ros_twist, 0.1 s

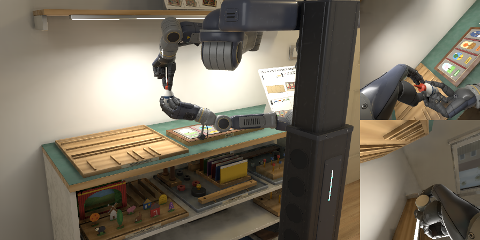R 423 207 1044, 83 22 51, -21 97 -7, 11, tips 15 34 123, 24 60 125, 6 60 125, -10 42 57, -22 42 52. L 403 206 1101, 0 0 -100, -96 27 0, 17, tips 15 -30 124, 24 -62 125, 6 -63 125, -10 -42 56, -22 -42 51. Base. Camera -711 851 1337, 82 -51 -28, -53 -85 -1

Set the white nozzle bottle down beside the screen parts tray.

right_twist: {linear: {x: -0.011, y: -0.004, z: 0.004}, angular: {x: 0.00, y: 0.00, z: 0.00}}
right_gripper: {position: 0.024}
right_thumb: {thumb_x: 0.000, thumb_y: -0.056, thumb_z: -0.001}
right_index: {index_x: -0.001, index_y: 0.050, index_z: -0.001}
right_middle: {middle_x: 0.000, middle_y: 0.073, middle_z: -0.001}
right_ring: {ring_x: 0.001, ring_y: 0.000, ring_z: 0.020}
right_little: {little_x: -0.004, little_y: 0.000, little_z: 0.011}
left_twist: {linear: {x: 0.000, y: 0.000, z: 0.000}, angular: {x: 0.00, y: 0.00, z: 0.00}}
left_gripper: {position: 0.003}
left_thumb: {thumb_x: 0.000, thumb_y: 0.000, thumb_z: 0.000}
left_index: {index_x: 0.000, index_y: 0.000, index_z: 0.000}
left_middle: {middle_x: 0.000, middle_y: 0.000, middle_z: 0.000}
left_ring: {ring_x: 0.000, ring_y: 0.000, ring_z: 0.000}
left_little: {little_x: 0.000, little_y: 0.000, little_z: 0.000}
cmd_vel: {linear: {x: 0.000, y: 0.000}, angular: {z: 0.00}}
